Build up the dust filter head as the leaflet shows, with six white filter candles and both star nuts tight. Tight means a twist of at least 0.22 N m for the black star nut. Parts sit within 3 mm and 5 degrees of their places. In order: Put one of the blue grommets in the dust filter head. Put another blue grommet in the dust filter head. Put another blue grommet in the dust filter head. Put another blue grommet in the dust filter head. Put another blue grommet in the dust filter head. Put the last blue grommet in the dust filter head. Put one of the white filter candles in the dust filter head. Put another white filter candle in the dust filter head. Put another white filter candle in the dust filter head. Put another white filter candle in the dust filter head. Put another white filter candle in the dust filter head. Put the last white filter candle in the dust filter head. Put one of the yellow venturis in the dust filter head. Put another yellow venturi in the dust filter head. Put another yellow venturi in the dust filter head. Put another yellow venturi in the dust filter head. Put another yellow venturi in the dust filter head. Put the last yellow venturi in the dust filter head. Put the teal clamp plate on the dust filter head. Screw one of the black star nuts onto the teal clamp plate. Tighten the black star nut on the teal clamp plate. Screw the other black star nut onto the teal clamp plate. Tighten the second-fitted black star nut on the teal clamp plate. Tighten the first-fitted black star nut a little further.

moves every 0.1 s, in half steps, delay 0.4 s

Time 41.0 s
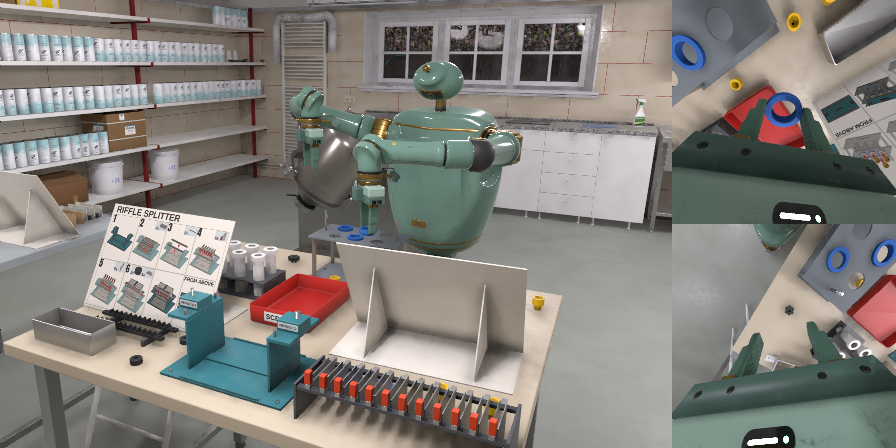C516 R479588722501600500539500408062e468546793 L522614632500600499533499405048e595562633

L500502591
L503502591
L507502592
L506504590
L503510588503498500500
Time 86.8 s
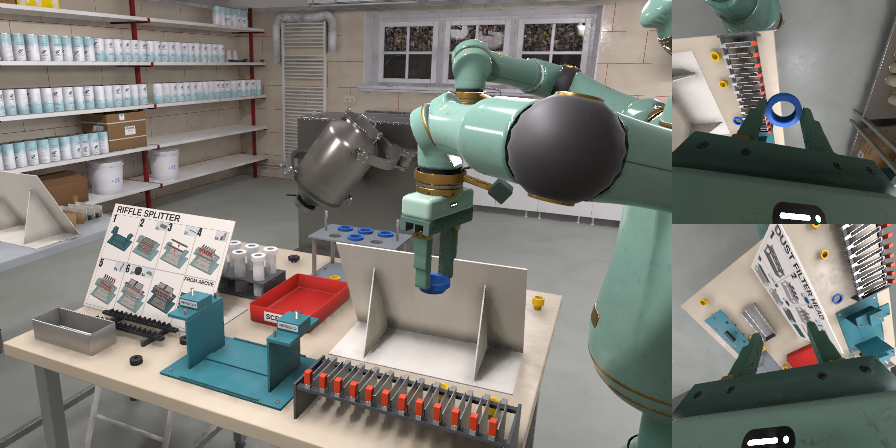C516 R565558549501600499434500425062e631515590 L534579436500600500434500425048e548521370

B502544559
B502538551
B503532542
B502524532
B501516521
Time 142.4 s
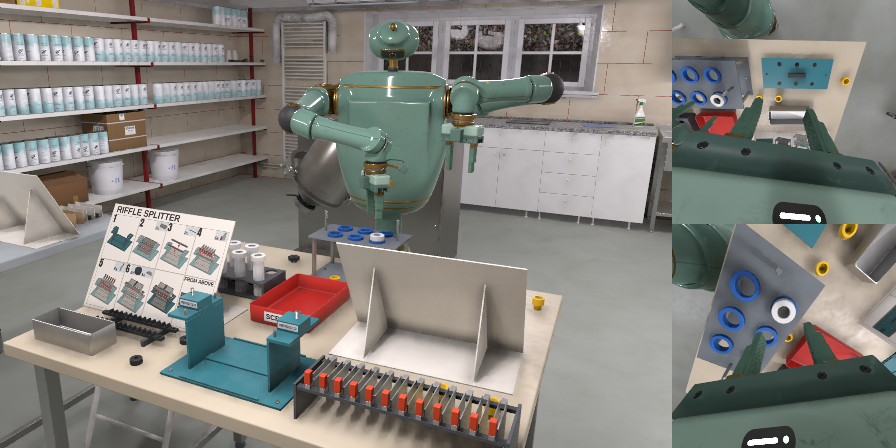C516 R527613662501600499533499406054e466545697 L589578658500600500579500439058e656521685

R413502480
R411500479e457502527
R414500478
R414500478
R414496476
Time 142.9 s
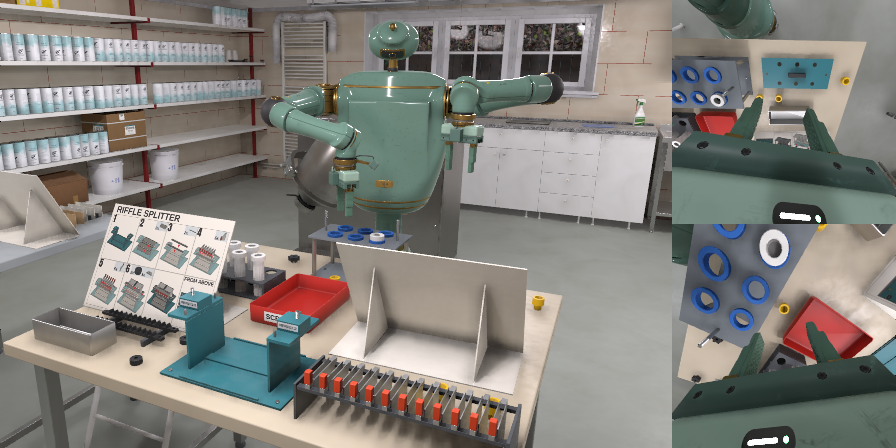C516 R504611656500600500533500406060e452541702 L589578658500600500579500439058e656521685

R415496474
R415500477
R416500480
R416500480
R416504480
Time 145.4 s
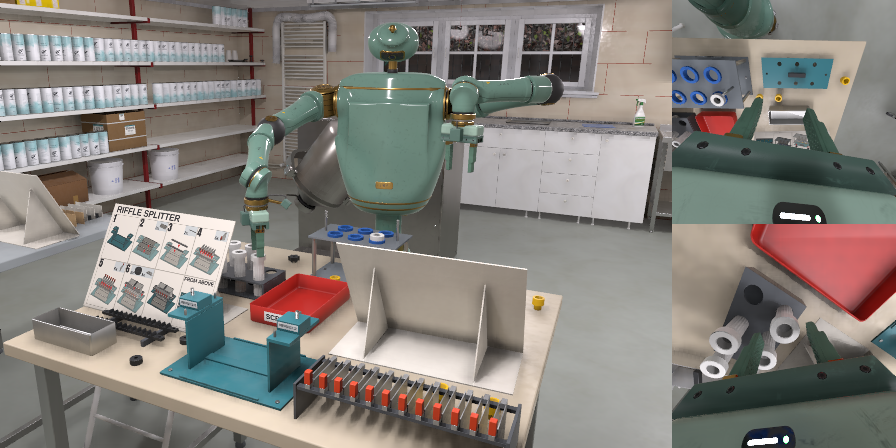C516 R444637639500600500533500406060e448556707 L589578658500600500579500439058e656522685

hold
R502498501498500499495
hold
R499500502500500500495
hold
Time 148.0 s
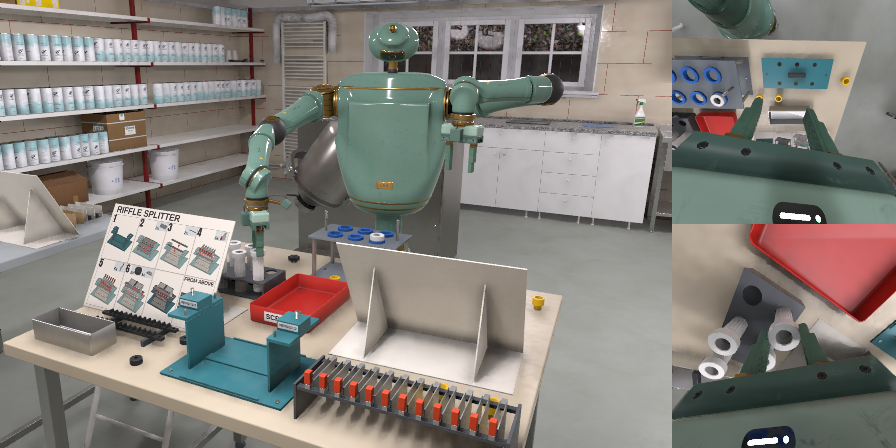C516 R444635638500600500533500406041e448556707 L589578658500600500579500439058e656522685

R500420503
R507416504
R513414506
R525420510
R536430516
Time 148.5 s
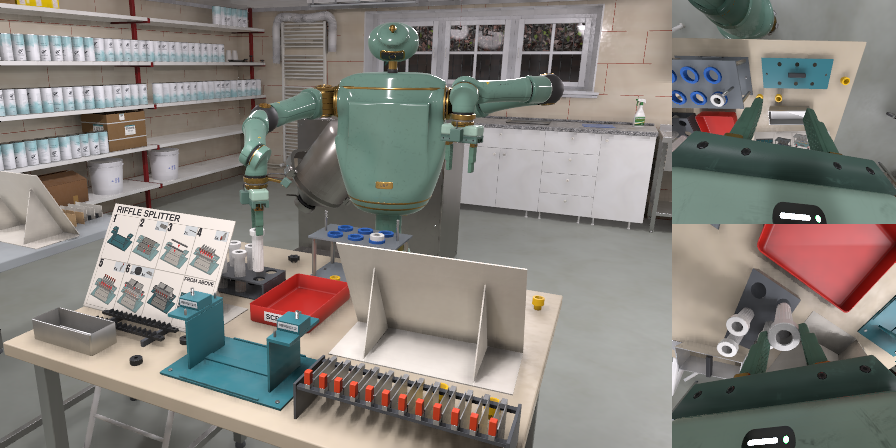C516 R444618638500600499533499405041e442546709 L589578658500600500579500439058e656522685

R552446525
R564460532
R571476533
R574488533
R578496534
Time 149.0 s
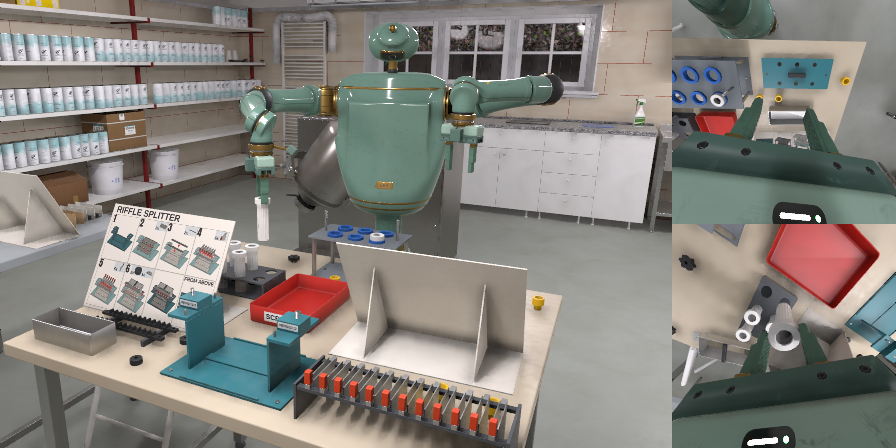C516 R450596641500600499533499406041e437533712 L589578658500600500579500439058e656522685

R580498535
R582500536
R582502536
R580502535
R578500534
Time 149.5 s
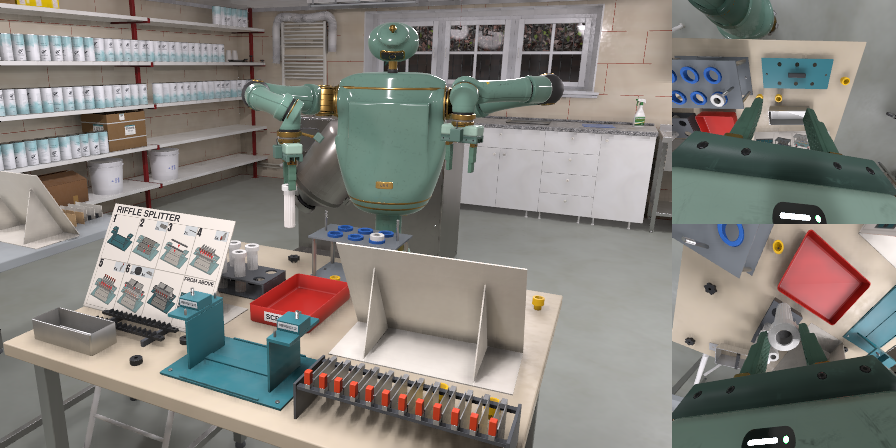C516 R469590650500600499533500405041e436528714 L589578658500600500579500439058e656522685

R580498532e528510479
R580498532
R577496532
R577496535
R576496537
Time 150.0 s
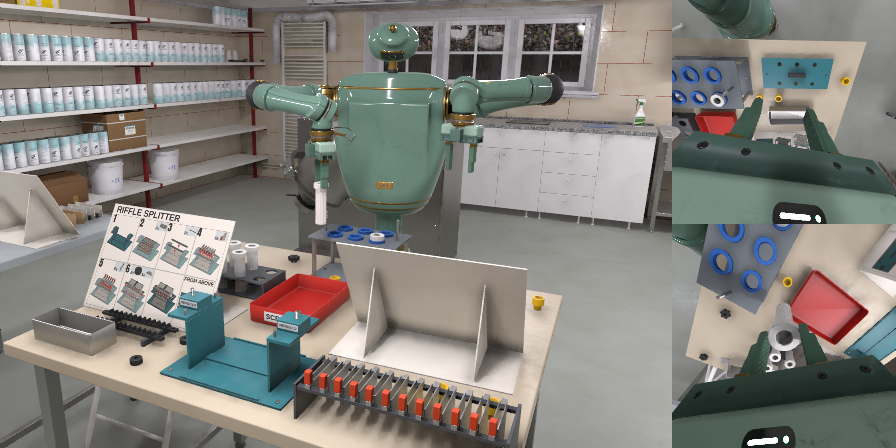C516 R491591659500600500533500405041e440529710 L589578658500600500579500439058e656522685

R576498537
R577500535
R576500534
R573502534
R567508532500500500500
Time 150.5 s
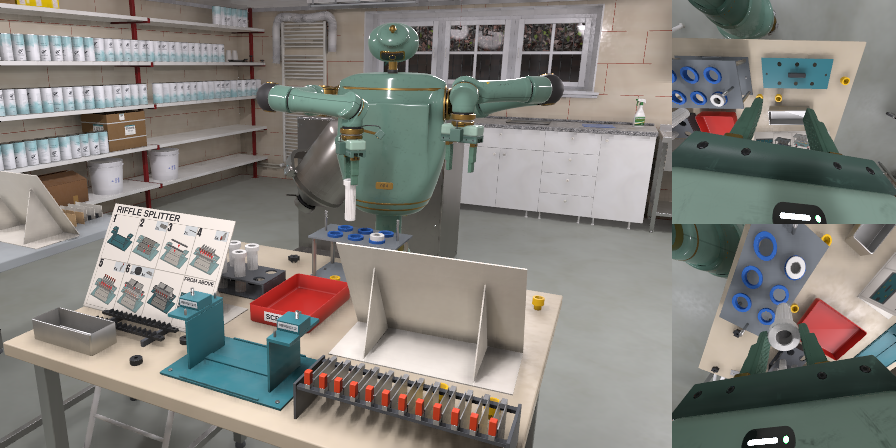C516 R513590668500600500533500405041e450530704 L589578658500600500579500439058e656522685

R552522525
R537534515
R522536508
R511532506
R505524504e503524500
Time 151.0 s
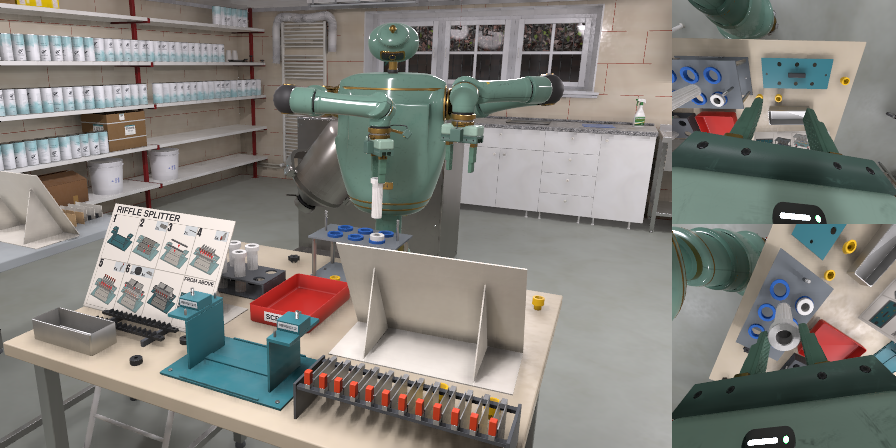C516 R534591678500600500533500405041e464531697 L589578658500600500579500439058e656522685

R503516503
hold
R499502502
hold
hold
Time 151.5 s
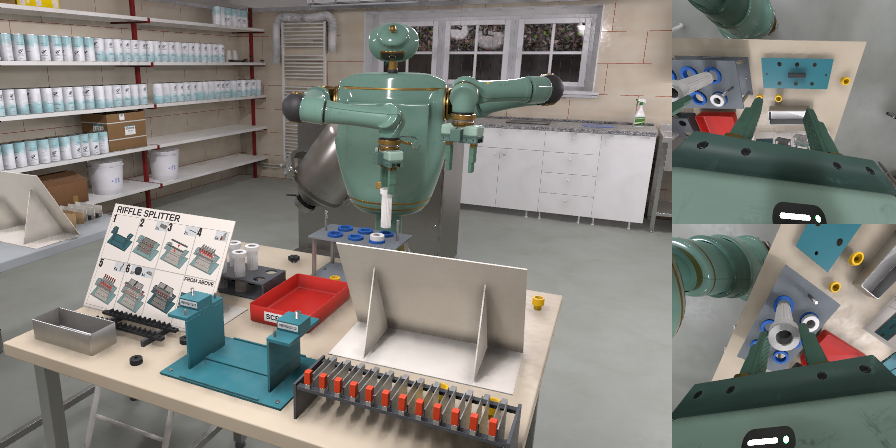C516 R539599680500600500533500405041e469538695 L589578658500600500579500439058e656522685

hold
R500500500
R500502500
R500506500
R500510500
R500510500
R500508500
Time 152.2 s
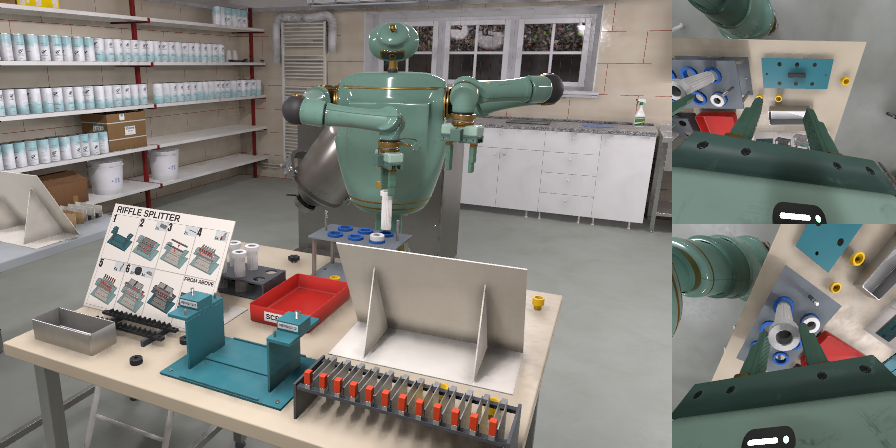C516 R540601680500600500533500405041e469539695 L589578658500600500579500439058e656522685

R499508502
R499510502
R500510500
R502512501
R500512503
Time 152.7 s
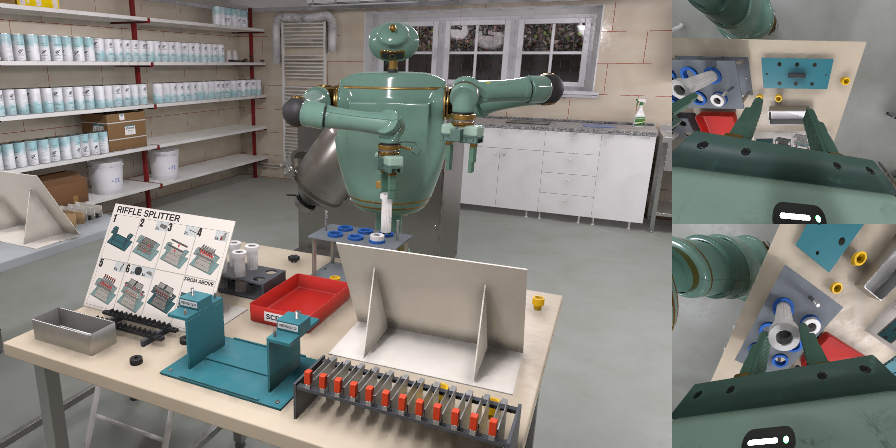C516 R540604680500600500533500405041e469540695 L589578658500600500579500439058e656522685

R499510502
R499510502
R499512502
R502510501
R502508501
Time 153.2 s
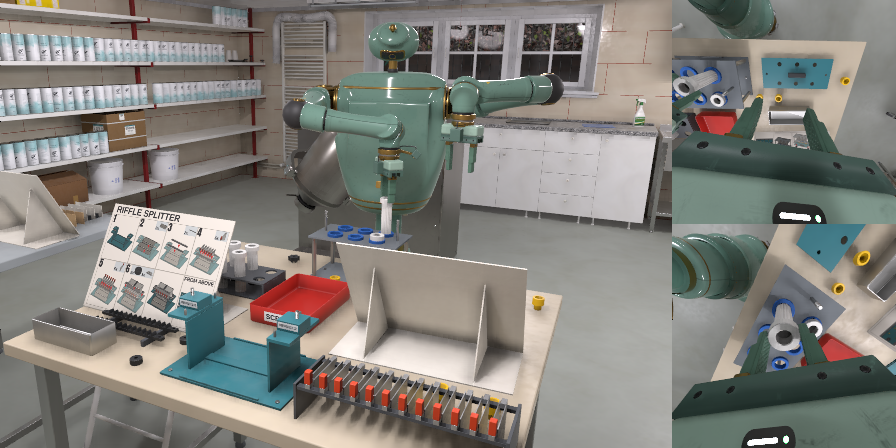C516 R540607680500600500533500405041e470542695 L589578658500600500579500439058e656522685

R499510502
R499512502
R499510502
R499508502
R500510500
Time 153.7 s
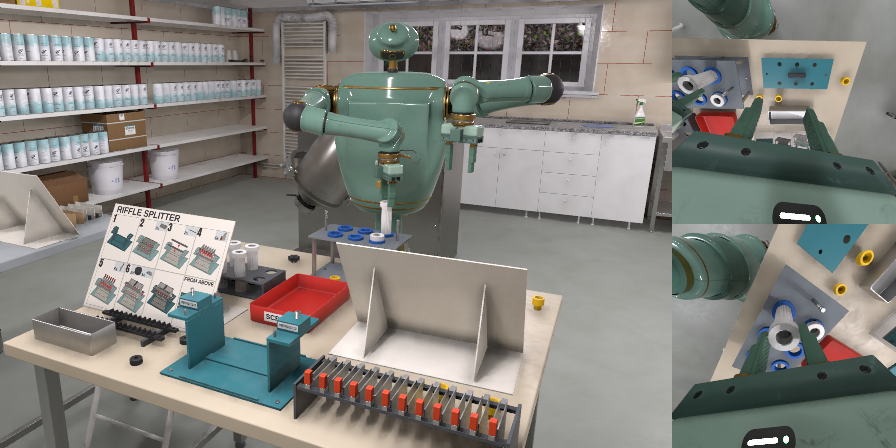C516 R540610680500600500533500405041e470544696 L589578658500600500579500439058e656522685

R502510501
R502510501
R499510502
R499510502
R499510502
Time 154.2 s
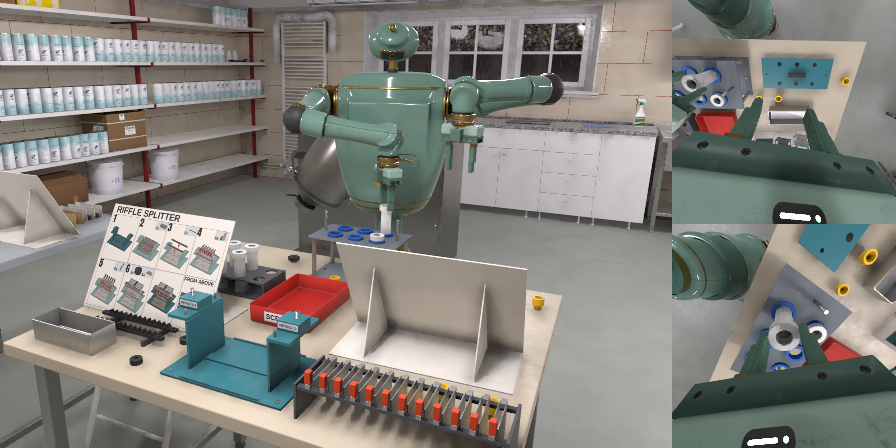C516 R539613680500600500533500405041e470546696 L589578658500600500579500439058e656522685

R499510502
R500510500
R502510501
R502510501
R500510500
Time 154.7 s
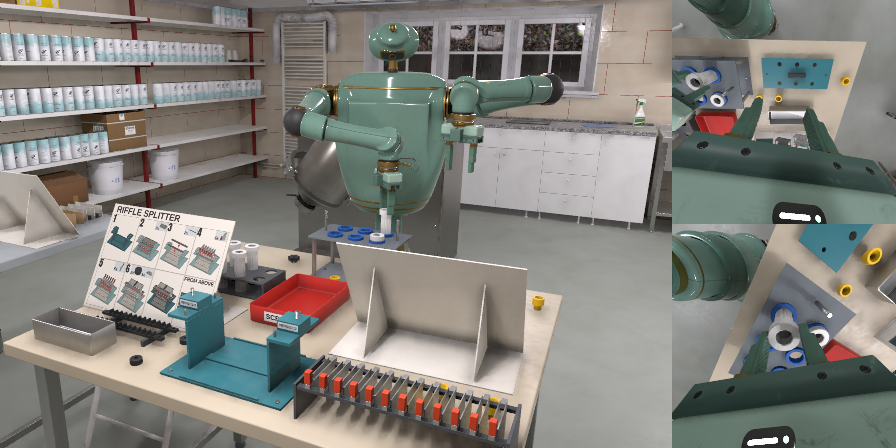C516 R539616680500600500533500405041e470548696 L589578658500600500579500439058e656522685

R500508500
R500508503
R500510503
R500510503
R500510500
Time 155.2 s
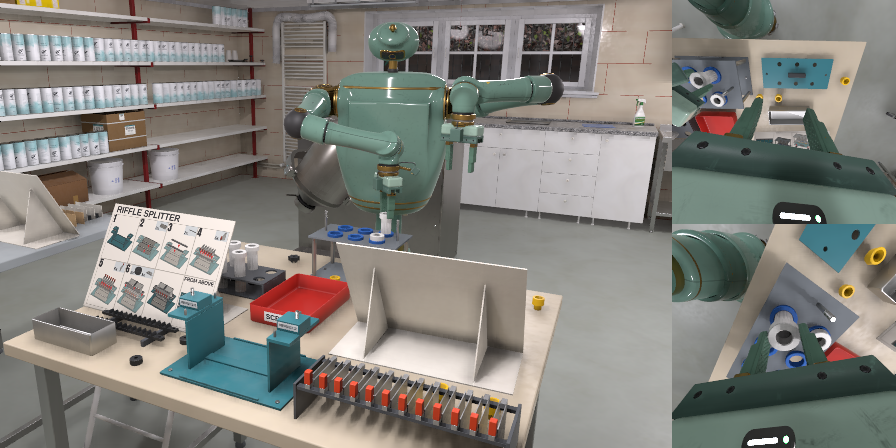C516 R540619680500600500533500405041e470549696 L589578658500600500579500439058e656522685

R500510500
R500510500
R499510502
R500510503
R499510502
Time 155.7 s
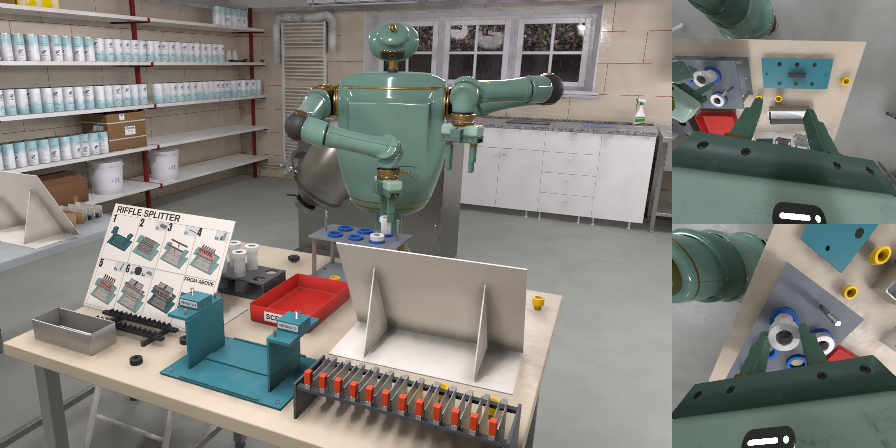C516 R540622681500600500533500405041e471551696 L589578658500600500579500439058e656522685

R499510502
R500510500
R500508500
R500508500
R502510501
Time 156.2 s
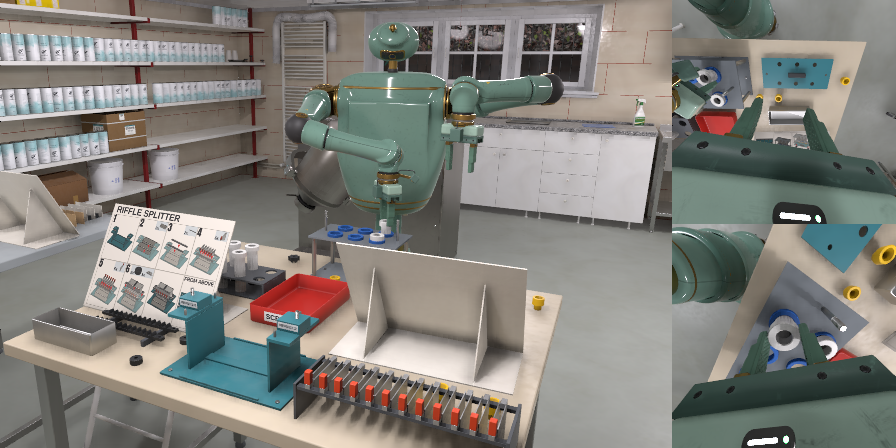C516 R540625681500600500533500405041e471553697 L589578658500600500579500439058e656522685

R500510503
R499510502
R500510500
R500510500
R500510500
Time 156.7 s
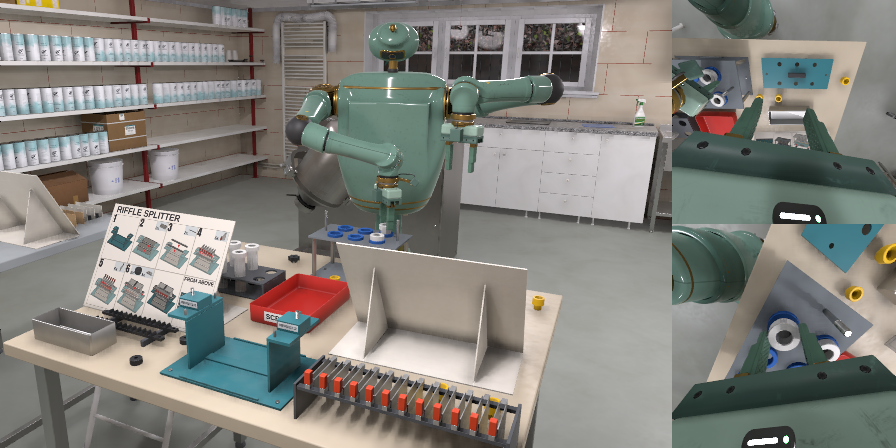C516 R540628681500600500533500405041e472555697 L589578658500600500579500439058e656522685

R500510500
R499512502
R500500500500500500500
hold
hold
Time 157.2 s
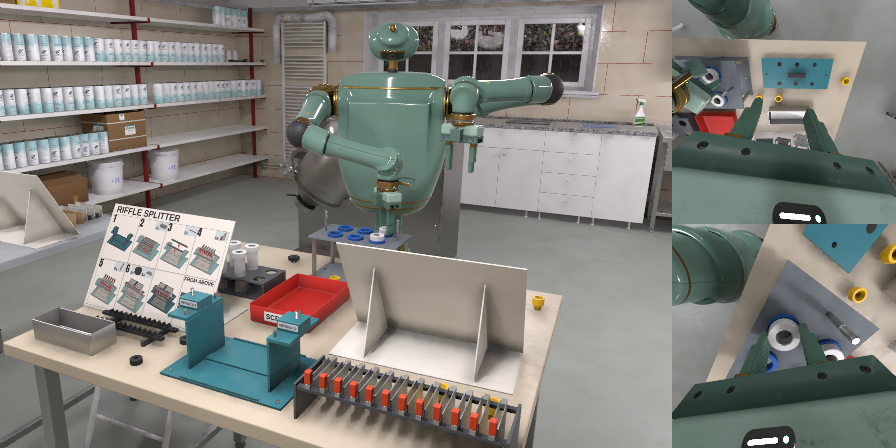C516 R540631681500600500533500405041e472556697 L589578658500600500579500439058e656521685

hold
hold
hold
R499500502502500501514
R499500502502500501513
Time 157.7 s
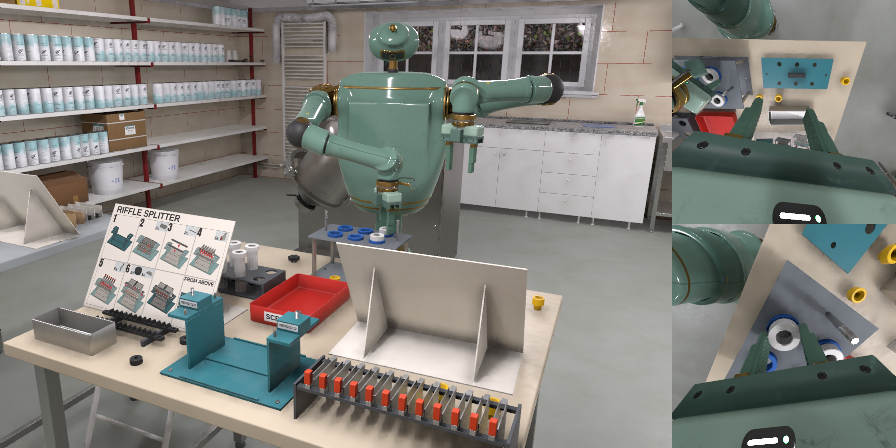C516 R540631680500600499533499405041e472556697 L589579658500600500579500439058e656522685

hold
hold
hold
hold
R502488501
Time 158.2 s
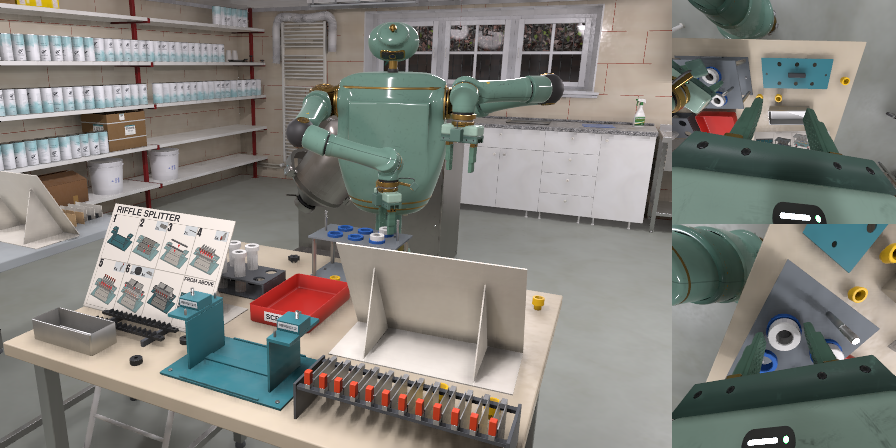C516 R539631681500600500532500405054e472556697 L589578658500600500579500439058e656522685

R502474501
R500458500
R497444500
R487430497
R471424494
R444440490
R419466488500500500506
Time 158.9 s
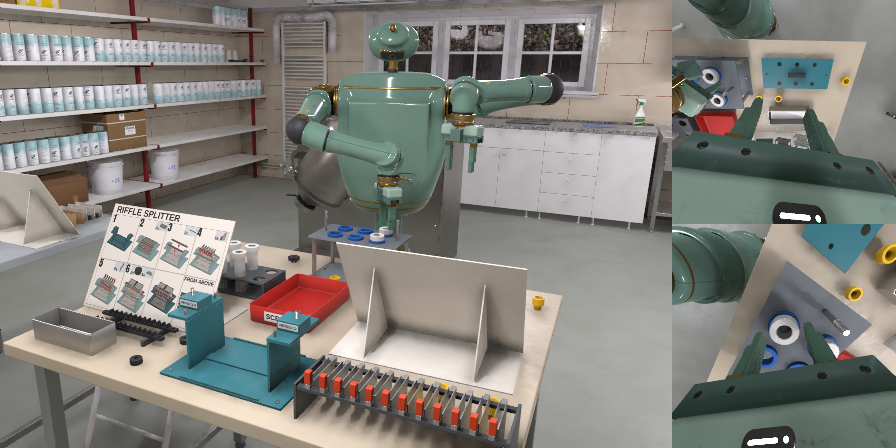C516 R540626681500600500533500405054e471553697 L589578658500600500579500439058e656522685

R409486485
R407496483
R408500486e433498538
R409502487
R411502489
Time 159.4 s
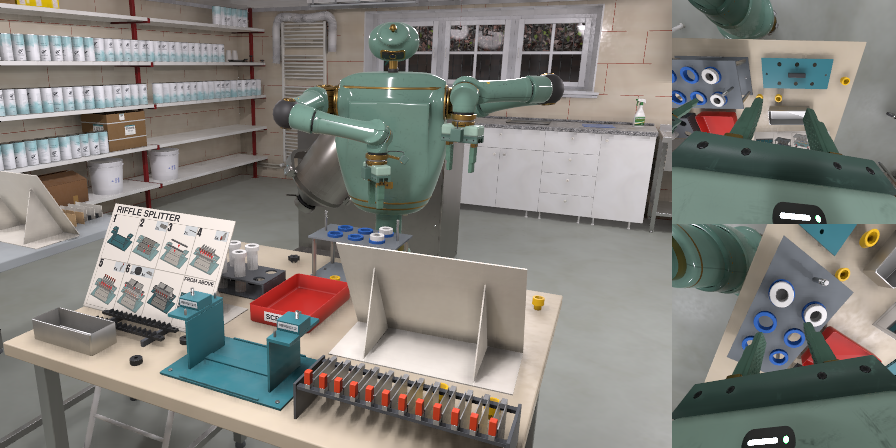C516 R528610678500600499533499405060e459541699 L589578658500600500579500439058e656522685

R409502487
R408500486
R408498486
R408496486
R409496485
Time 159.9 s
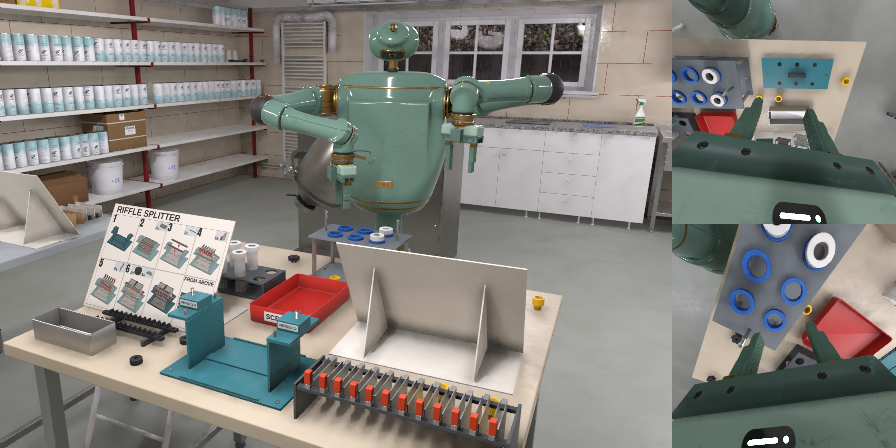C516 R503610674500600500533500406060e441539709 L589578658500600500579500439058e656521685

R410498483
R409500482
R410500480
R412500481500500500500
R409504482
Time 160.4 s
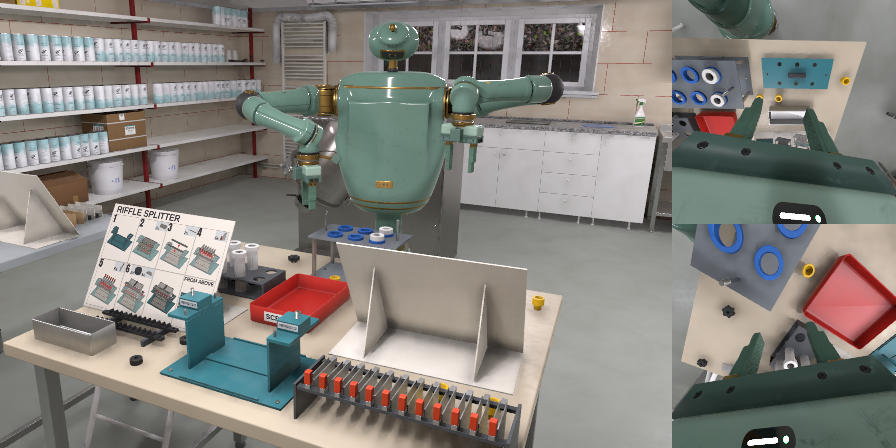C516 R477609670500600500533500405060e428537721 L589578658500600500579500439058e656521685

R407510483
R419532488
R434554489
R458566494
R483566496
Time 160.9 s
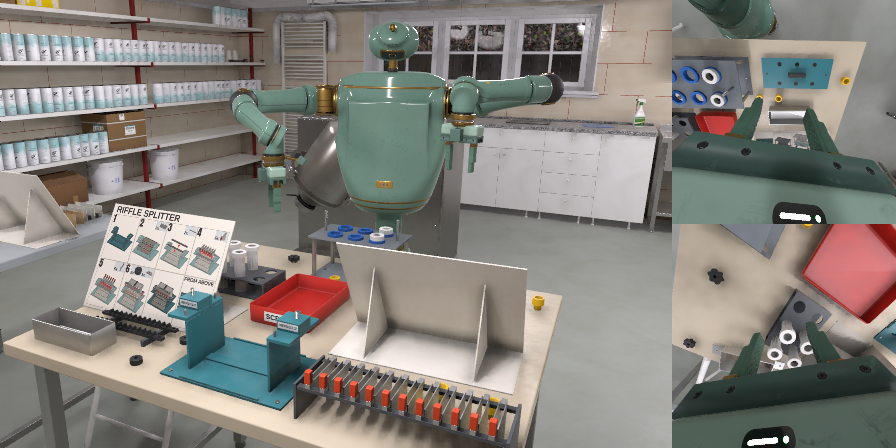C516 R451610664501600500533500406060e423536729 L589578658500600500579500439058e656521685

R497556497
R503546500
R503534503
R502522501
hold
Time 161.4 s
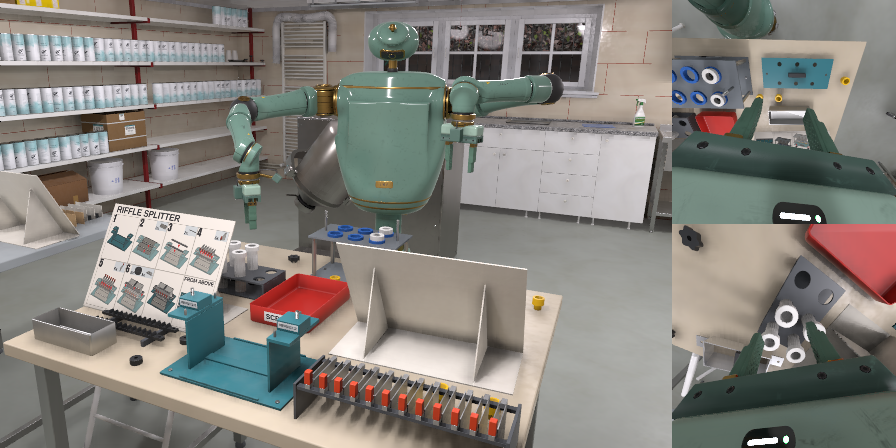C516 R436624662501600500533500405060e424543728 L589578658500600500579500439058e656521685

R502502501
R502500501500500500500
hold
R500498500
hold
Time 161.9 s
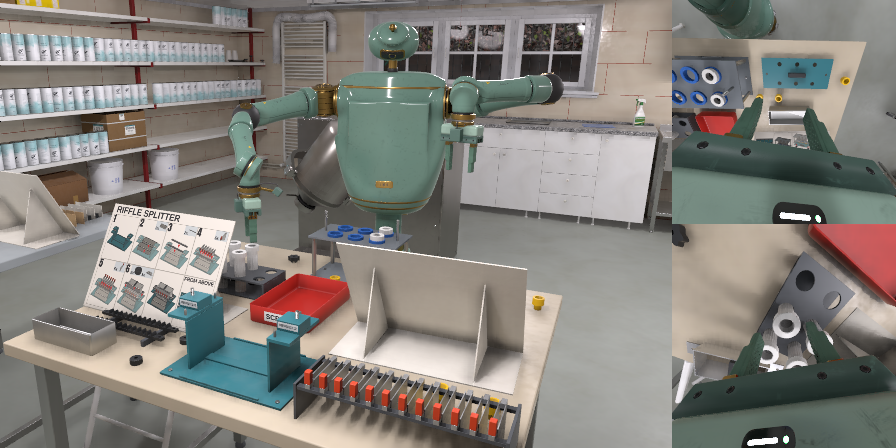C516 R436632662501600500533500405060e425548727 L589578658500600500579500439058e656521685

R500500500
R501510498
R503520497
R501524498
R501524498
R501520498
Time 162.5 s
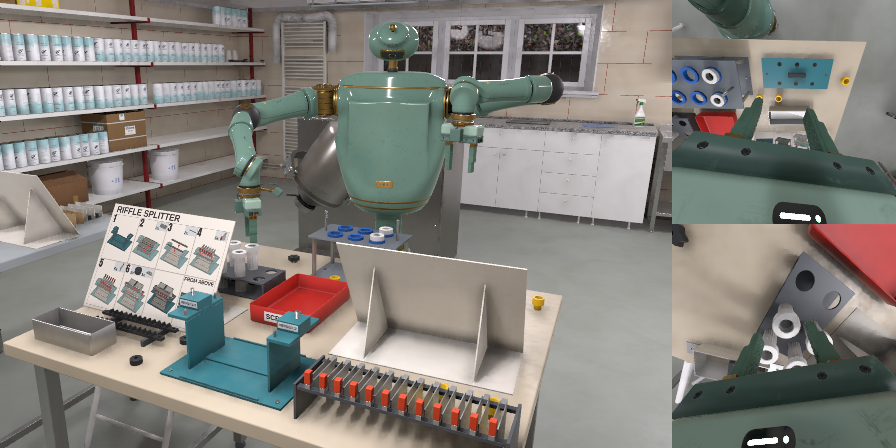C516 R436633661501600500533500405060e425548727 L589578658500600500579500439058e656521685

R503514500
hold
R500500500
hold
R500500500500500500495
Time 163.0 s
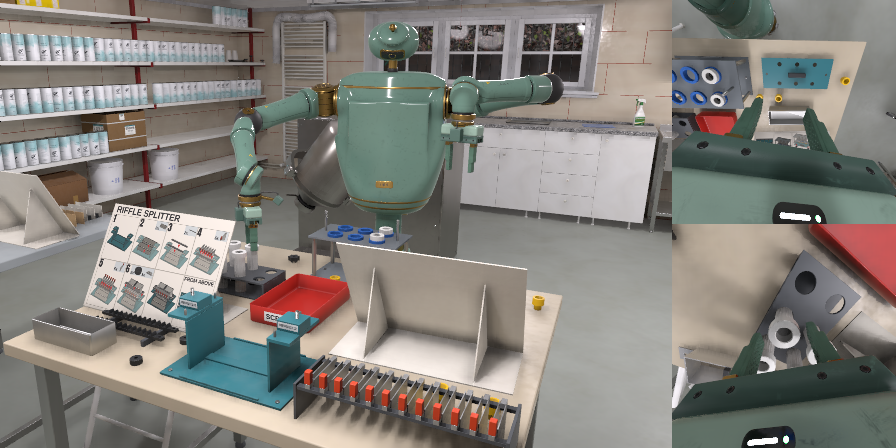C516 R437639661501600500533500405060e427552725 L589578658500600500579500439058e656521685

hold
R500498500500500500495
R499498502
R500500503500500500495
hold
R500498500500500500495
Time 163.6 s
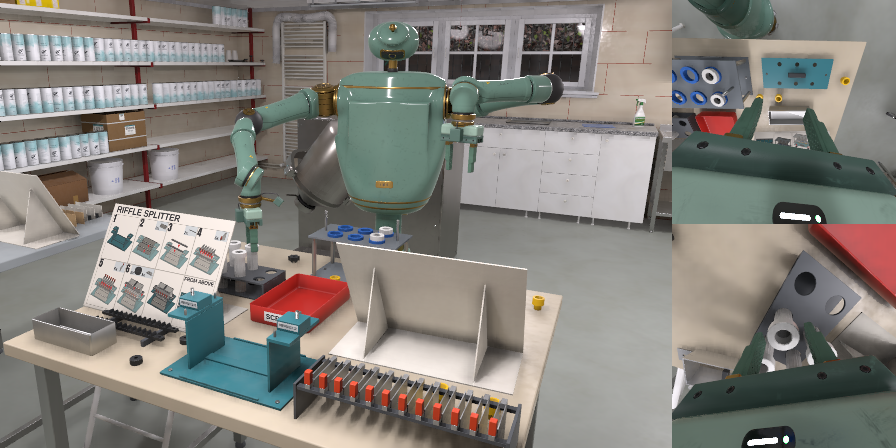C516 R437640661501600500533500405055e428552725 L589578658500600500579500439058e656521685

R500498500
R500498500500500500495
hold
R500500500500500500495
hold
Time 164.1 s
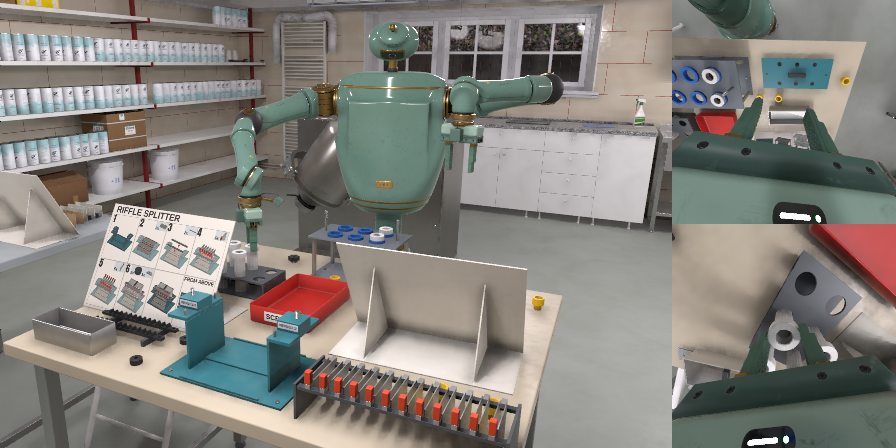C516 R437639661501600500533500406041e428552725 L589578658500600500579500439058e656521685

R502498501
R502498501499500502504
hold
hold
R499494502
R499488502
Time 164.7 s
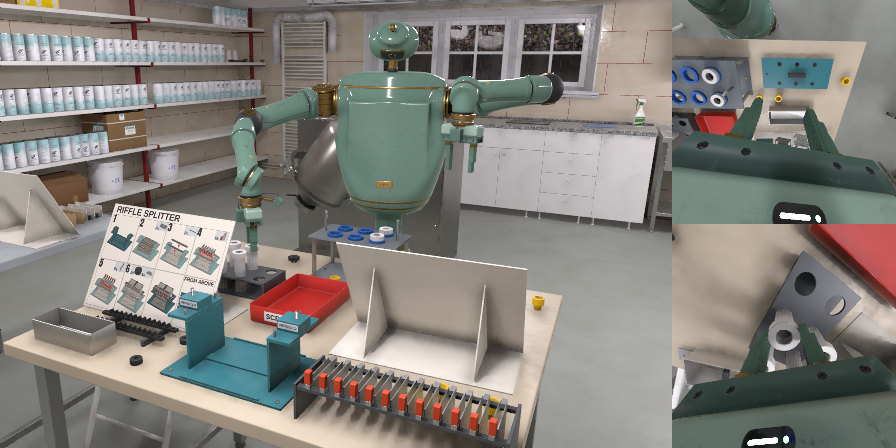C516 R437639661500600500533500406041e428552725 L589578658500600500579500439058e656521685

R500478500
R500470500
R499462502
R500454500
R499444502
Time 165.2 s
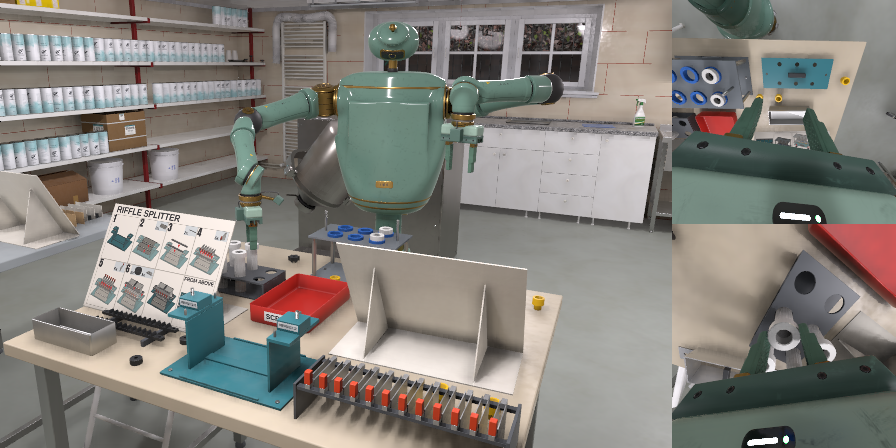C516 R437638661500600500533500405041e427551725 L589578658500600500579500439058e656521685

R502436501
R502428501
R500420503
R502418504
R506418505
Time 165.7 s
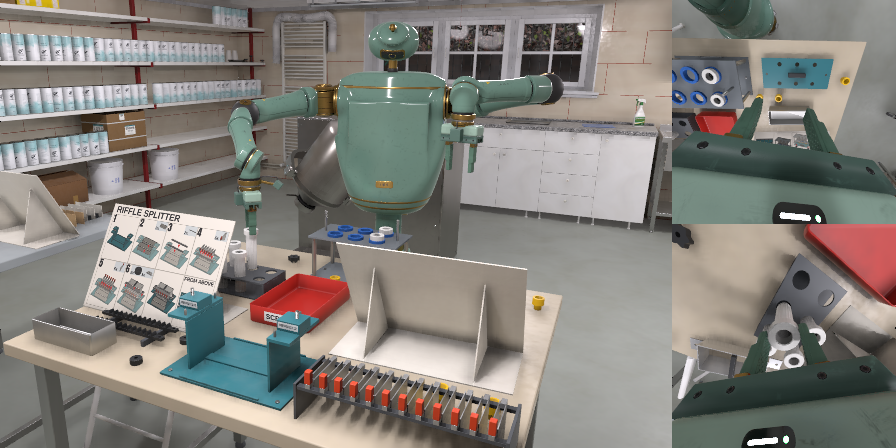C516 R437625661500600500533500406041e425545727 L589578658500600500579500439058e656521685

R517422504
R533426504
R550438505
R565452509
R575470510
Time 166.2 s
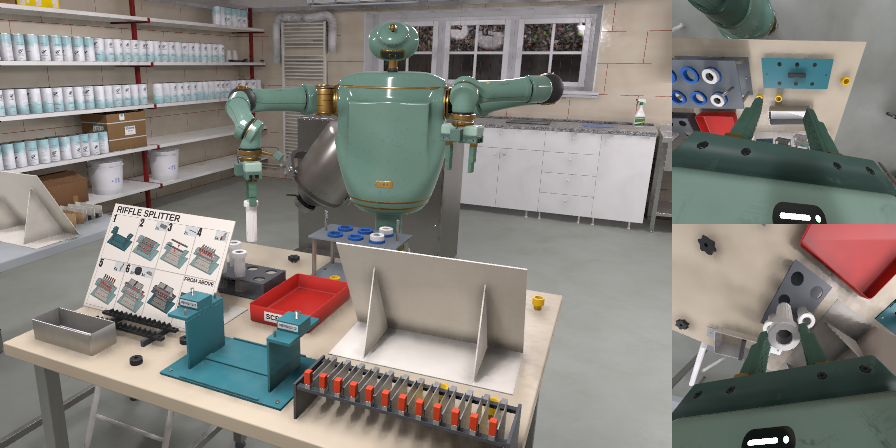C516 R438603661500600499533499406041e422534731 L589578658500600500579500439058e656521685

R579484511501500498500
R579494511
R582498511
R582500511
R582498511
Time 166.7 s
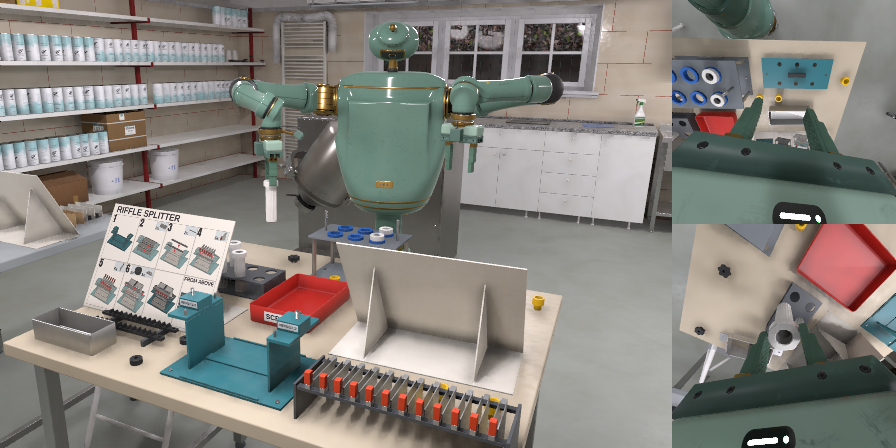C516 R454590663500600500533500405041e423527729 L589578658500600500579500439058e656521685

R581498512
R581498512
R580498509
R580500509
R582500511
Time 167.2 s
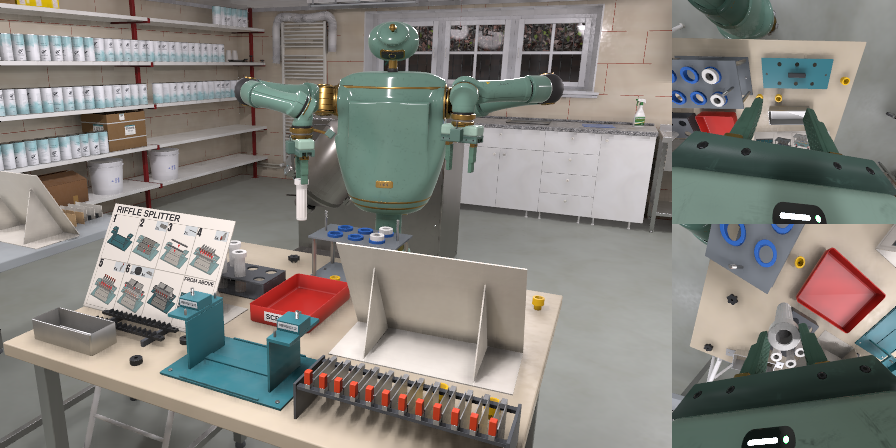C516 R474590666500600500532500405041e429527722 L589578658500600500579500439058e656521685

R581500512
R575506513
R571516512
R554528511
R536536507
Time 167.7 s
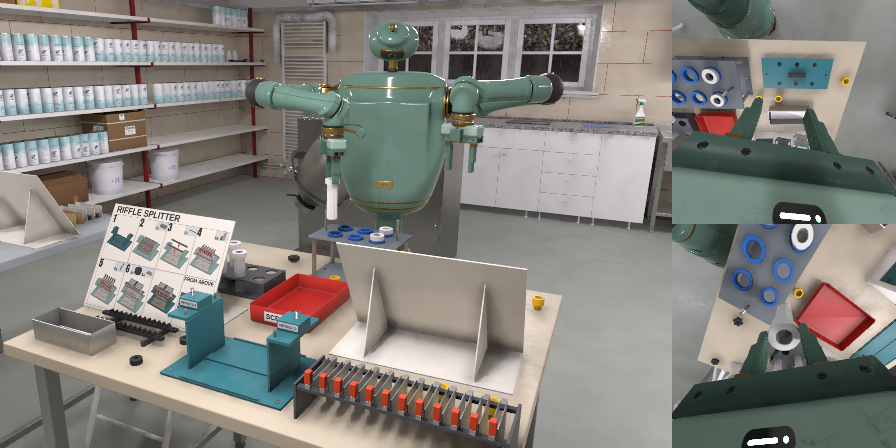C516 R499590669500600500533500405041e439527711 L589578658500600500579500439058e656521685

R519536502
R507532501
R504524501
R503514500
R500506500
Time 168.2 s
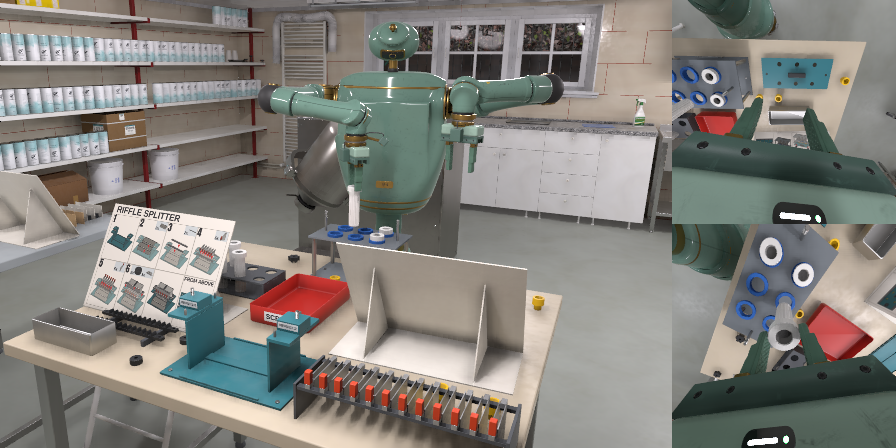C516 R514597671500600500533500405041e450531704 L589578658500600500579500439058e656521685

hold
hold
hold
hold
R500500500
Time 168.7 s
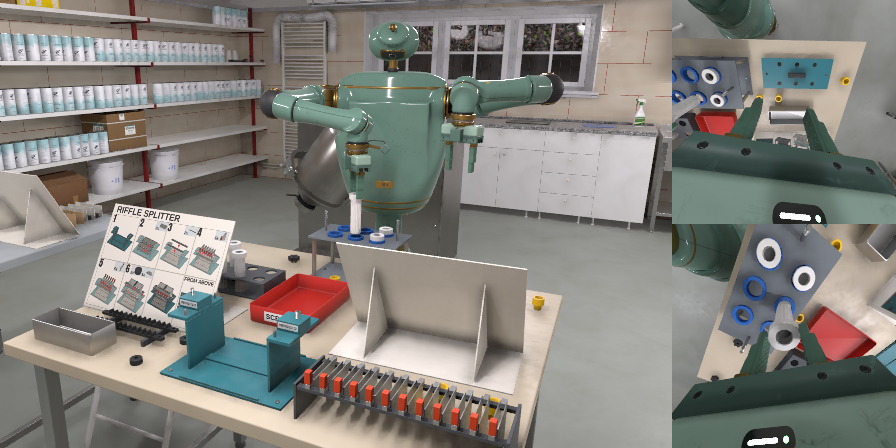C516 R515601671500600500533500405041e451534703 L589578658500600500579500439058e656521685

R503504500
R503508500
R501508498
R500508500
R500510500
R500510500
R499510502
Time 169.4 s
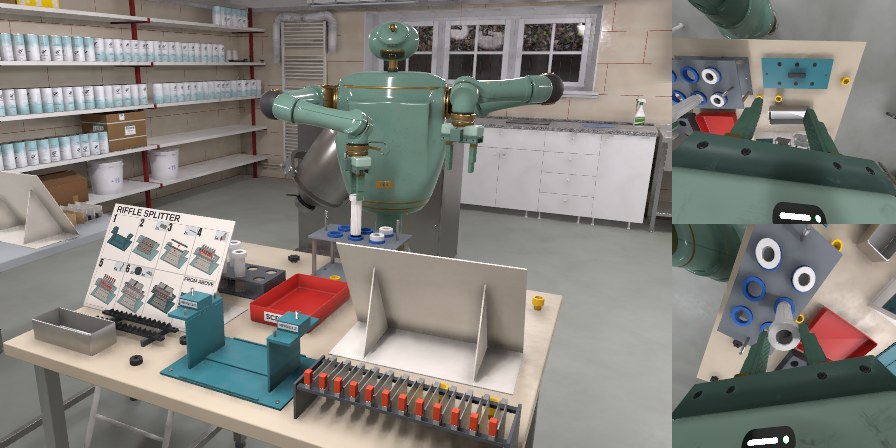C516 R516603671500600500533500405041e451535702 L589578658500600500579500439058e656521685

R499510502
R500510503
R500510503
R502510501
R500510500
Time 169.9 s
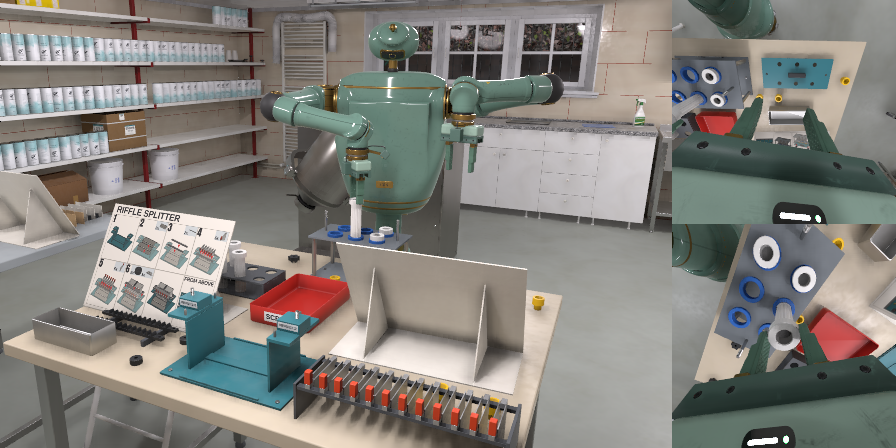C516 R515606671500600500533500405041e452537702 L589578658500600500579500439058e656521685

R500512500
R500512500
R500512503
R500510503
R499510502
